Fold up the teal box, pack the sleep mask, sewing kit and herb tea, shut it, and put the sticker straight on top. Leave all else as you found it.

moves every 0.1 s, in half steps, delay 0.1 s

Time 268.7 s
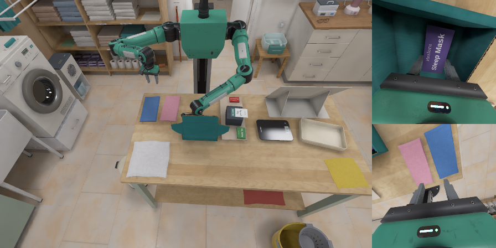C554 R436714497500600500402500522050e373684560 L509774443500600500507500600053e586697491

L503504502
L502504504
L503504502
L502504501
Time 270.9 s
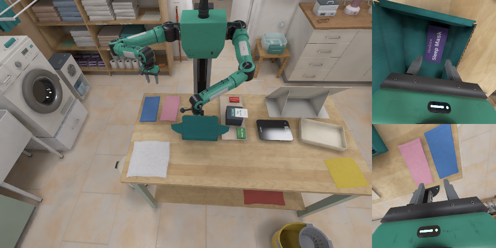C554 R436714497500600500402500522050e373684560 L509758443501600500508500600059e589688489

hold
L502494504
hold
L503498502500500500508
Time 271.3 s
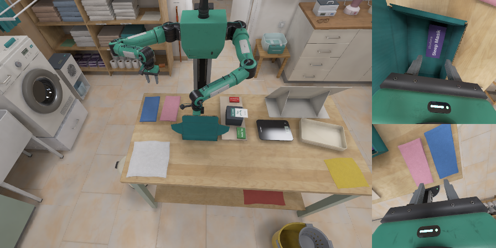C554 R436714497500600500402500522050e373684560 L509753443501600500508500600059e589686489

L515484513499490502500
L535464533499476504505
L549458548499466504500
L556470556499464504500
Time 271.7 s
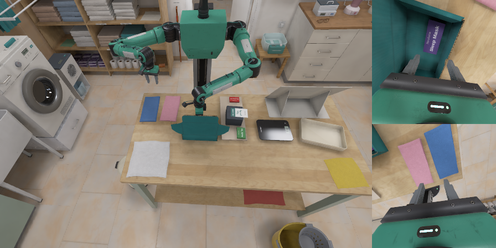C554 R436714497500600500402500522050e373684560 L515747448499600499493501600072e599683490

L556486556499464504500e572490510
L556496553499464504504
L557500554499464504500
L559502555499464504503
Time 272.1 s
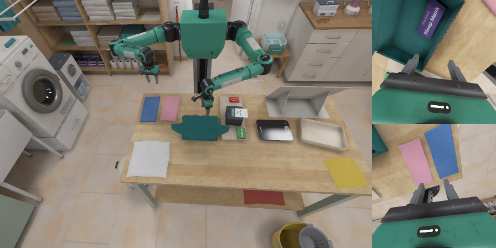C554 R436714497500600500402500522050e373684560 L525746458496600497470502596076e612681492

L559500555499464504500
L557500554498464503500
L557500554498464503500e564498527
L557500554498464506504e565494530
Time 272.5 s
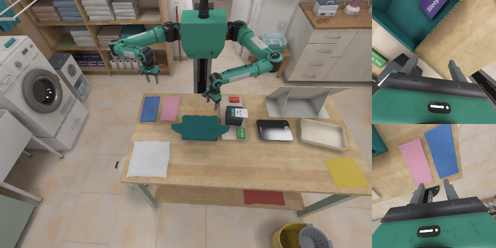C554 R436714497500600500402500522050e372684560 L538746470494600493443502582079e631682498

L558500552498464506500
L558500552499464504500
L560504554498464503500
L560506554498464503504
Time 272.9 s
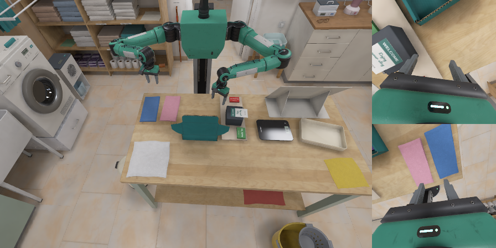C554 R436714497500600500402500522050e373684560 L551747481493599489423501564083e645682506

L561514552498466503500
L564522549496468502500
L567528547496468502500
L570530546496468502500
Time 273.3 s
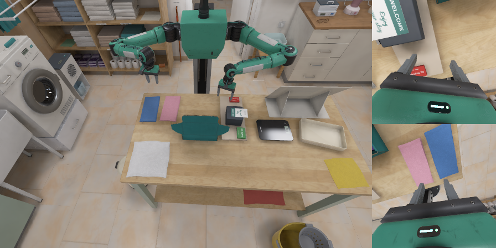C554 R436714497500600500402500522050e373684560 L562750490493599485411501546087e655684514

L571530545496468502500
L571530545497468500503e553510563
L567536541497470500500e545508560
L559544538497472500500
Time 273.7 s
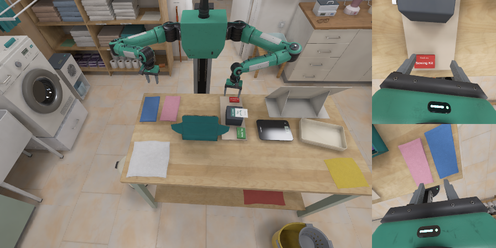C554 R437714497500600500402500522050e373684560 L579758500496598481402500521090e670687530

L542536528497480500500
L518516513498490499500
hold
L497498500500500500500
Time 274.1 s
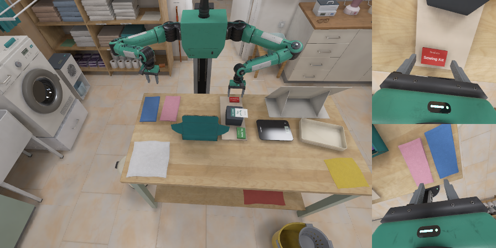C554 R437714497500600500402500522050e373684560 L584763503498598480401501511090e673690536

hold
L502498501500500500496
L502510501
L500528503
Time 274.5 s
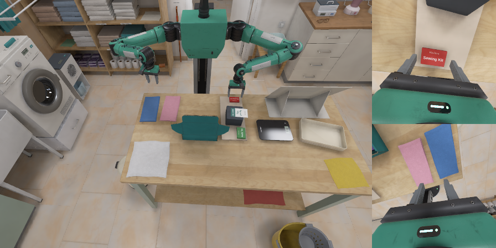C554 R437714497500600500402500522050e373684560 L584763503498598480401501511086e673689536

L500536503
L500532503
L500522503
L500516503
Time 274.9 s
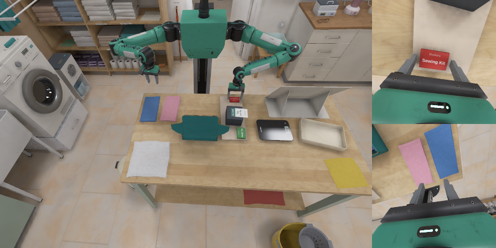C554 R437714497500600500402500522050e373684560 L584771503498598480401501511086e673693535

L499508502
L499502502
hold
L502498501499500502483
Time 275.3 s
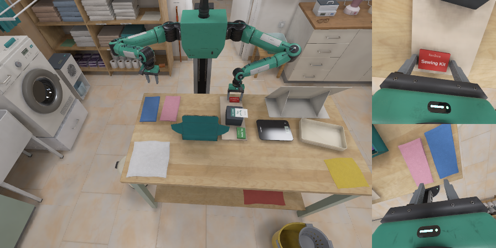C554 R437714497500600500402500522050e373684560 L584772503498598480401501511086e672694535

hold
L500498503500500500500
hold
hold
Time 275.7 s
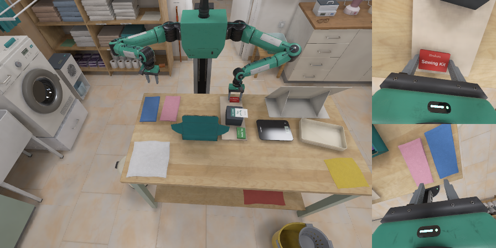C554 R437714497500600500402500522050e373684560 L584772503498598479401500511073e673694535

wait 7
L499500502
hold
hold
L499494502
L496466502
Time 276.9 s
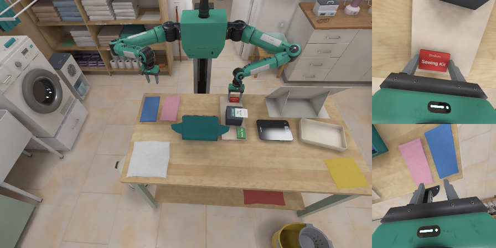C554 R437714497500600500402500522050e373684560 L584772503498598479401500511073e672694535

L490436500
L469432488e482472467
L449446478
L438452470
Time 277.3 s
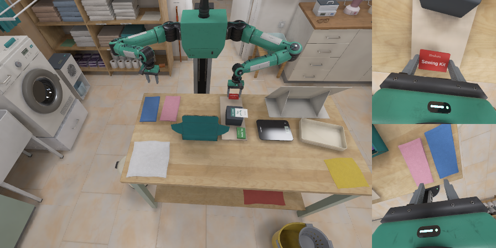C554 R437714498500600500402500522050e373684560 L578759501498598479401500511073e669689529

L435456467
L434460465
L437466464
L436476459e438488443
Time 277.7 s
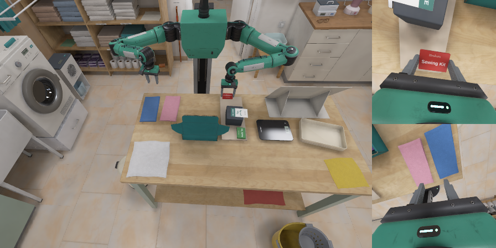C554 R437714497500600500402500522050e373684560 L564751493498598480401501511073e657687515

L434486455499498502500e436490446
L434490452
L434492452
L435492453
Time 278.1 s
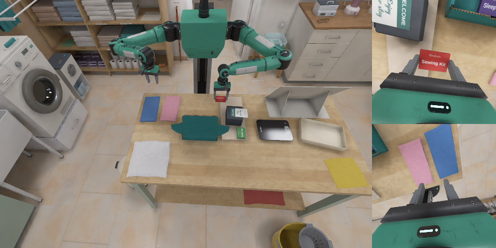C554 R436714497500600500402500522050e372684560 L549749483498598480401500510073e643686505

L437492454500498500500
L438492453
L436492451
L436492451497498500500e428494470
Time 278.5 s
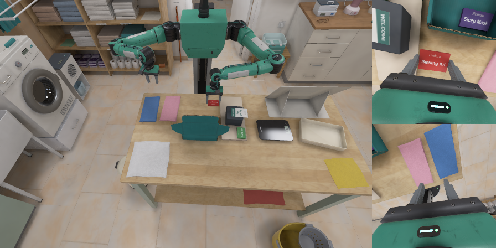C554 R436714497500600500402500522050e372684560 L537748474499598480400500509073e632686499

L436492451
L439492451
L444494447
L452498440
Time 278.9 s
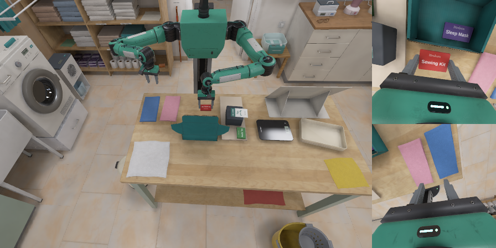C554 R436714497500600500402500522050e372684560 L522747461499598480400501508073e613685492

L457502434499500502500
L458504432e437504489
L459506433e435502490
L459504433
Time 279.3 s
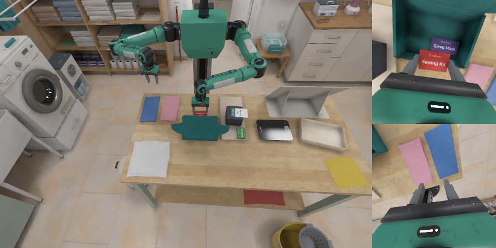C554 R436714497500600500402500522050e373684560 L512748447499598480400500508073e600686490

L462508433
L471524434
L484544441
L493560455
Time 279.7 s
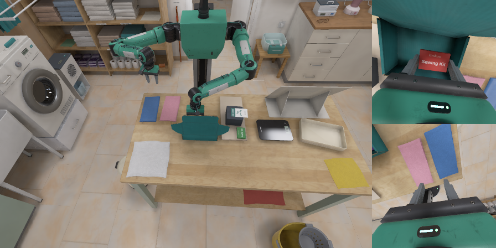C554 R436714497500600500402500522050e373684560 L505753433499598480400500508073e587690490

L498570469e461536506
L500578483
L503576492
L504556498
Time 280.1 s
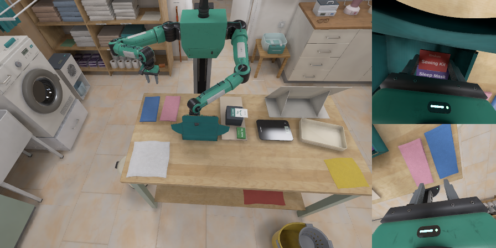C554 R436714497500600500402500522050e372683560 L504769428499598480400500508073e581698491

L503528500
L503510502
hold
hold
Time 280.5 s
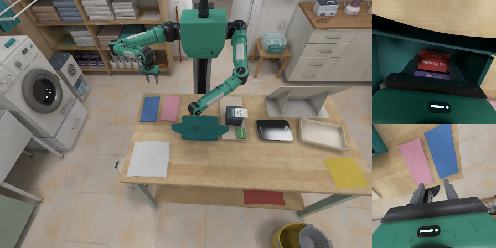C554 R436714497500600500402500522050e372683560 L504773428498598479400500508073e581701492

hold
hold
hold
L503498502
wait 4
L502500501
L502502501500498500500
L500504503
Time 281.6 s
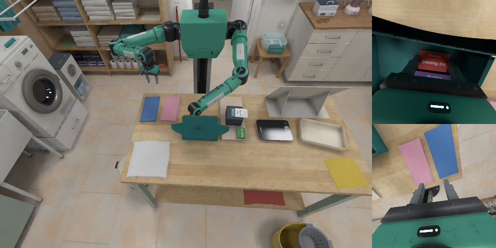C554 R436714497500600500402500522050e372683560 L505774427499598479400500508073e580701492

L500504503
L502504504
L503504502
L503504502
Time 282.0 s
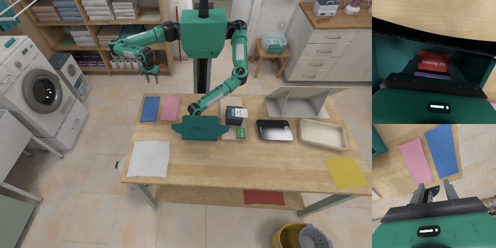C554 R436714497500600500402500522050e372683560 L504775428499598479400500507073e580702492

L503498502
hold
hold
hold
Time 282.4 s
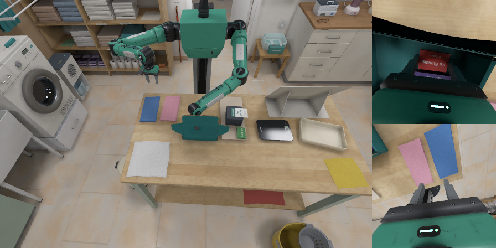C554 R436714497500600500402500522050e372683560 L504775428499598479400500507073e580702492

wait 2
L500498503500500500514
L503498502500500500508
L503498502
hold
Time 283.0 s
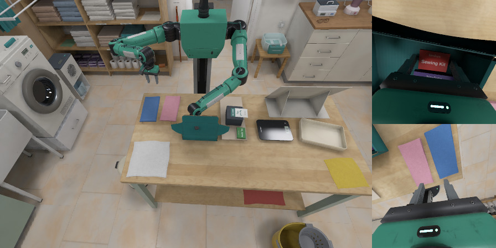C554 R436714497500600500402500522050e372683560 L505775428499598479400500507081e580702492

hold
hold
L500494503
L501476506
L501458508
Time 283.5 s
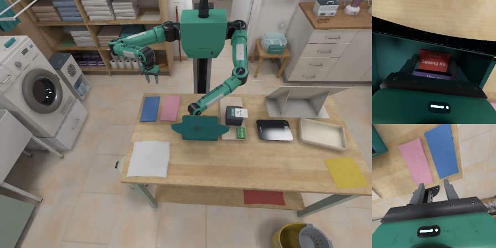C554 R436714497500600500402500522050e372683560 L504773428499598479400500507081e581701492

L504448508
L504452508
L505470506
L502488504
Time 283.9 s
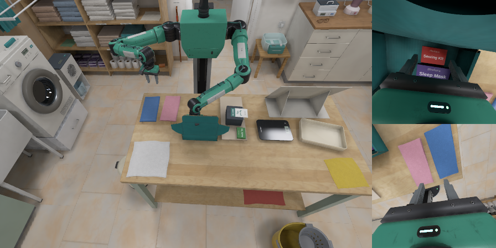C554 R436714497500600500402500522050e372683560 L505765429499598479400500507081e583697491

L502496501
hold
L505492504500502500503
L510462510
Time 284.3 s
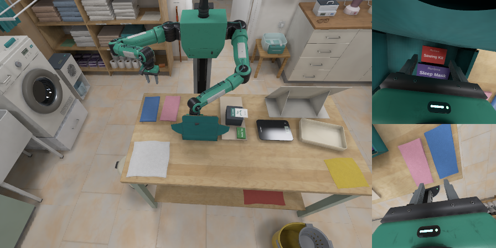C554 R436714497500600500402500522050e372683560 L505764429499598479400500508085e583697491

L520434517500500500494e531464495
L537428520e548460495
L557442517502500501495e558470498
L575460510503502500500e569480503
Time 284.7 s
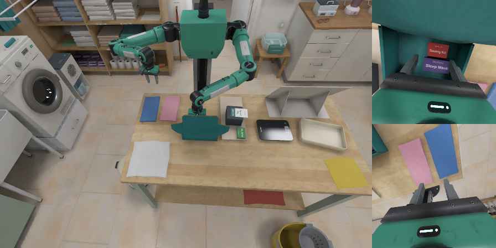C554 R436714497500600500402500522050e373684560 L510752432499598479400500508076e590691490

L585474505503502500500
L589488500504502501500
L588494495504502501497
L588502495504502498507
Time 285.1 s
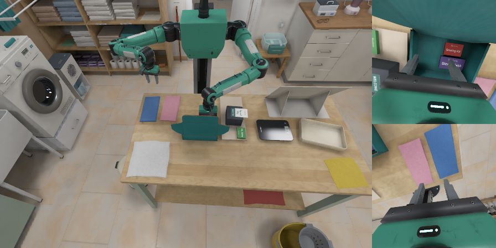C554 R436714497500600500402500522050e372684560 L530748432498598482400500510073e610688492

L588502495e558498515
L590504496503502500500e559498518
L591504494e557500520
L591510494503502500500e555502520
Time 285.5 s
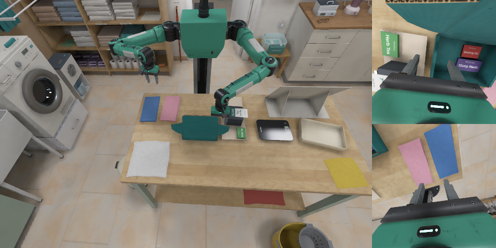C554 R436714497500600500402500522050e372683560 L546749430498599483401500511073e620687494

L588516495503502500497
L586518494503502500507
L586520494
L586524494503502500500
